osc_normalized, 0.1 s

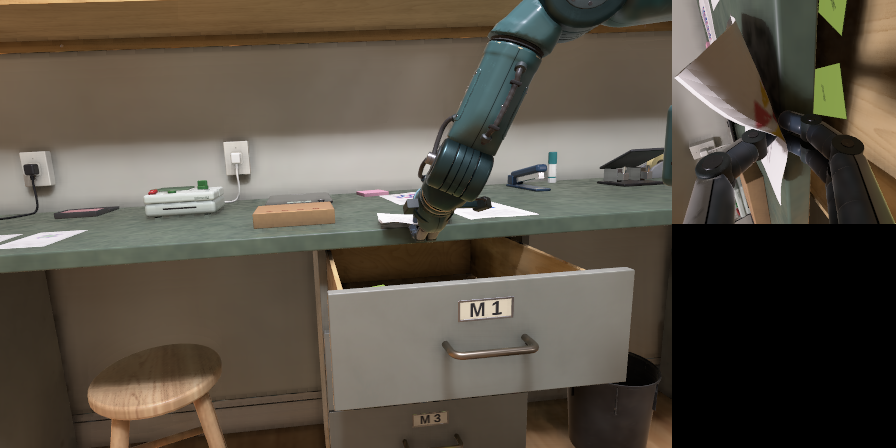R 490 329 191, 88 -1 -48, -48 0 -88, 0, tips 0 -11 123, 10 3 121, -10 3 122. Camera -228 532 336, 98 -8 -18, -9 -99 -5

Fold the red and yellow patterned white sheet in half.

[0.000, 0.000, 0.000, 0.000, 0.000, 0.000, 1.00, 0.000, 0.000, 0.000, 0.000, 0.045, 0.028, 0.000, 0.102, 0.046]
